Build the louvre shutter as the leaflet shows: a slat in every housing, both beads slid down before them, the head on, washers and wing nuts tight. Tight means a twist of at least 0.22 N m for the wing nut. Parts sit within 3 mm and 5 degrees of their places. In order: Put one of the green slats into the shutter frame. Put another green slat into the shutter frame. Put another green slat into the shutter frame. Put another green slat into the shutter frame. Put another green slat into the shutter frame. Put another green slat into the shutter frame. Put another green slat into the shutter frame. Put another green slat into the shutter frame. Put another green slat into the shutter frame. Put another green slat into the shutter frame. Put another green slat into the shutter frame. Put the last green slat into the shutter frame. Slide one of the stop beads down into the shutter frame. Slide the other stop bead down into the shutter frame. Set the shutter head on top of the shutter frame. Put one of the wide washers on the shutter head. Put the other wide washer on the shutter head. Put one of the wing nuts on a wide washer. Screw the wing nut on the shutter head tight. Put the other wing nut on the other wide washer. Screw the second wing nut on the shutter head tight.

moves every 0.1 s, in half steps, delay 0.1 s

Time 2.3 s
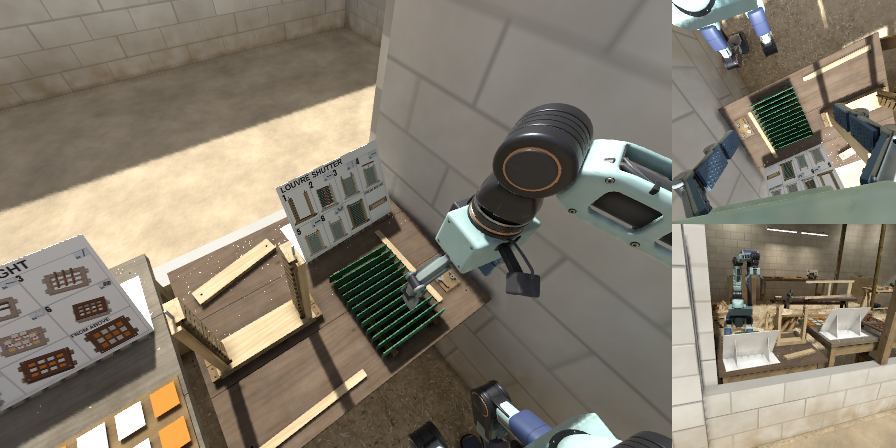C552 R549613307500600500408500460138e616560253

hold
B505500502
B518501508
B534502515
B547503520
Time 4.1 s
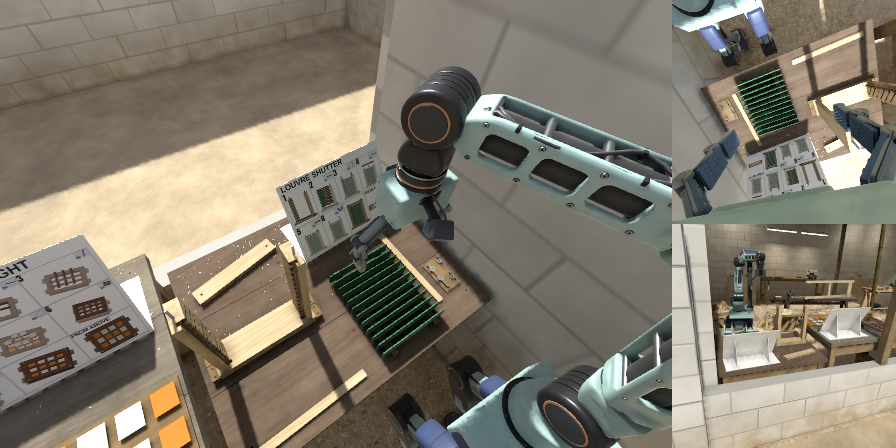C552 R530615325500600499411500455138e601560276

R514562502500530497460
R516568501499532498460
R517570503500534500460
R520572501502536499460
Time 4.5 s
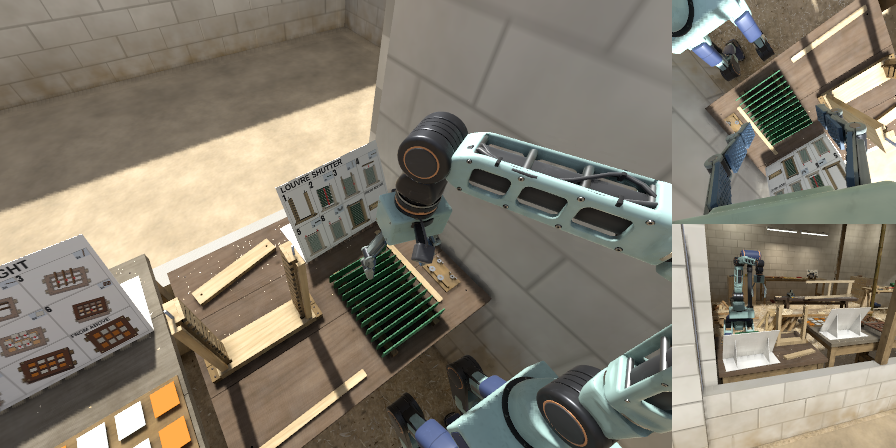C552 R533629325501600499403501476092e602560274

R522576500502536499460
R520574501500534500460
R520574501500534500464
R523574498502536499500
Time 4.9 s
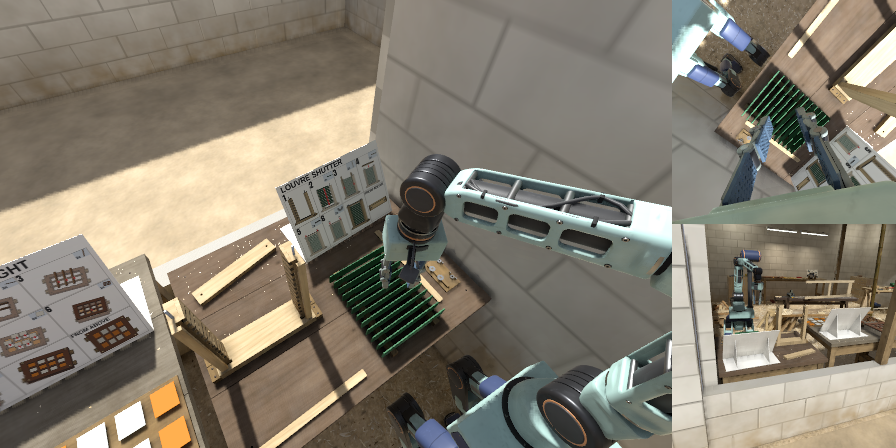C552 R537646325502600499400502503034e603560273

R523574498503536500500
R526576499501536502500
R528576498500536500500
R528576495500536500500
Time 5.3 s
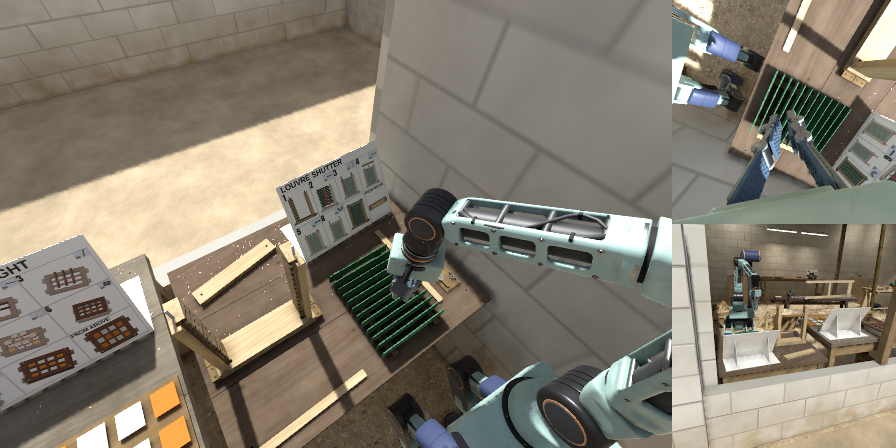C552 R542662325502600499405502530012e603560274

R528574495501534502500
R528576495501536502500
R528574495501536502500
R530572494501534502500
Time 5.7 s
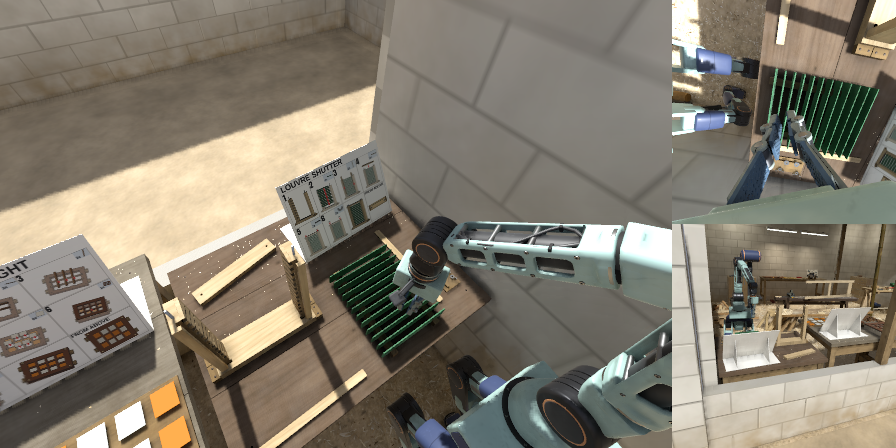C552 R548679324501600499416502555012e602560277

R531570493503532500500
R530568494503532500500
R527562493501530502500
R524552493501526502500
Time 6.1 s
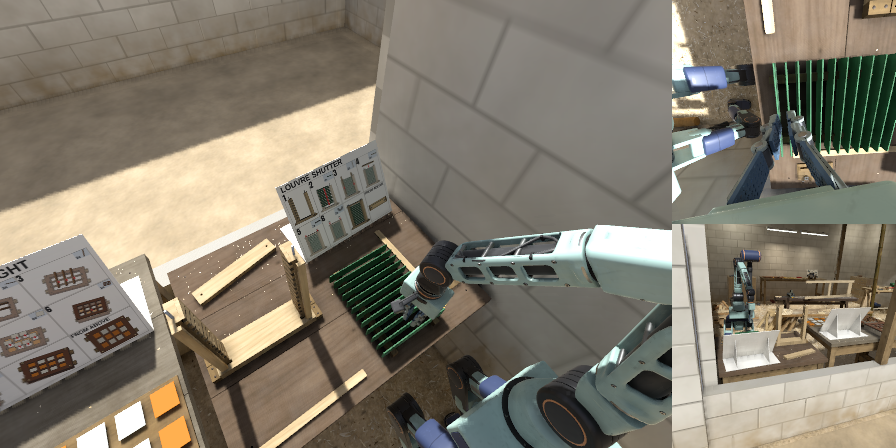C552 R555695323501600500433501574012e599561283

R520542494501520502500
R512524496
R504508499500502500500
hold
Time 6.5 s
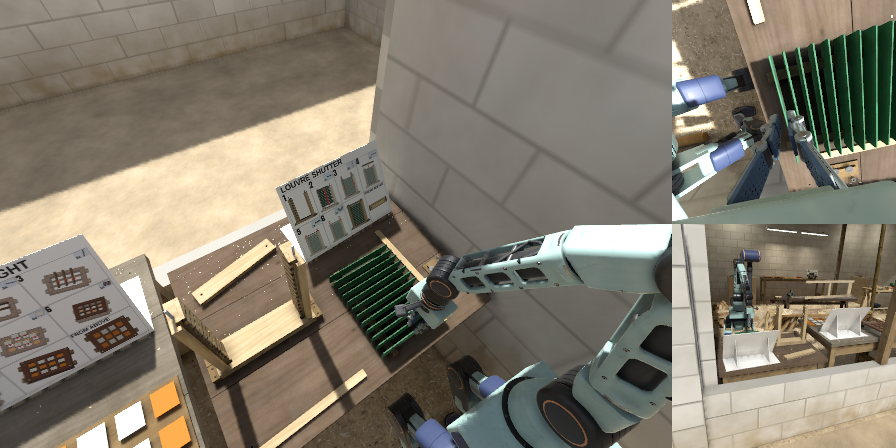C552 R559704322500600500445500583012e597563288

hold
R500524500499502498500
R502548499
R503560498499502498500
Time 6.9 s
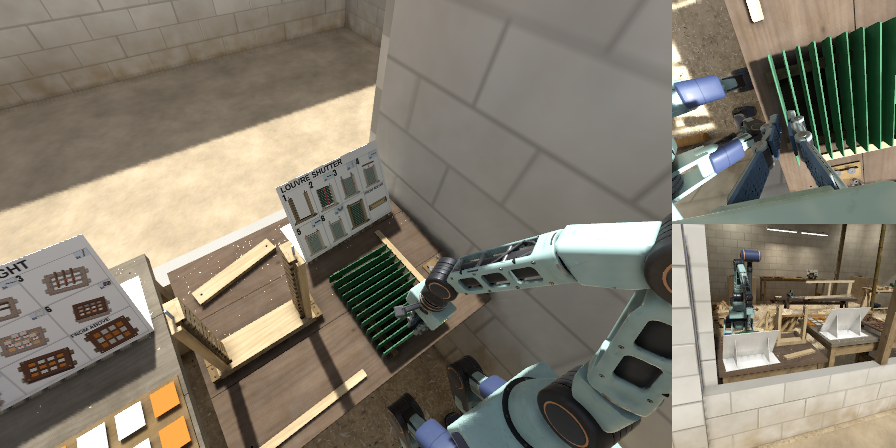C552 R559708322501600500445501584012e596564290

R503556498e469526553
R502546499e474522543
R500532500500500500500e478518525
R500522497e481512515
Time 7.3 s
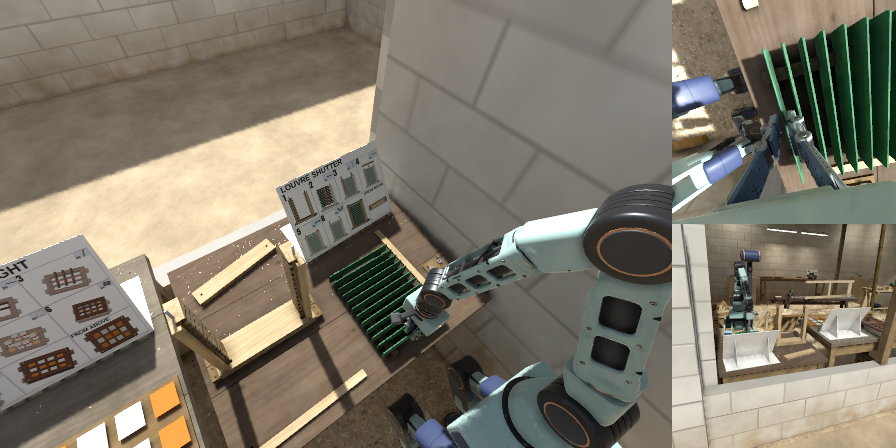C552 R560719322501600499446502584012e589569301

R500516500e488508511
Re493504505
R500502500
hold
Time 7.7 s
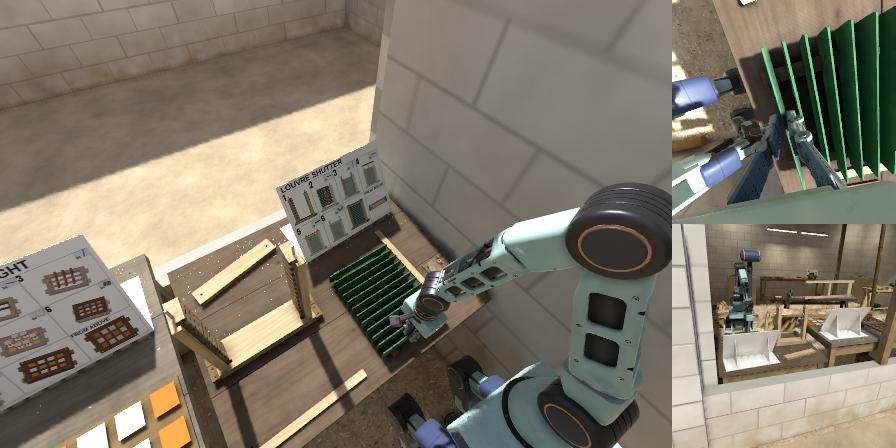C552 R560722322502600499446501584012e586571304

R502500499500500500488
hold
hold
hold
R500500500
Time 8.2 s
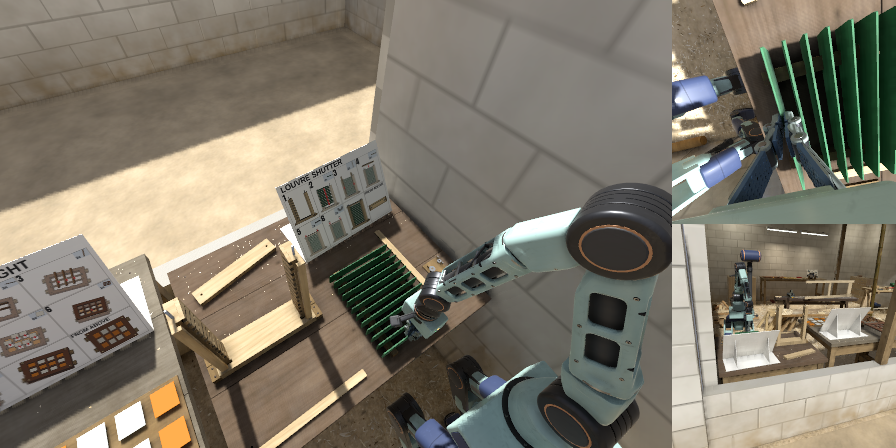C552 R560722322501600499446501584005e586571304

hold
hold
R500466500
R496434498
R479424488503500500500
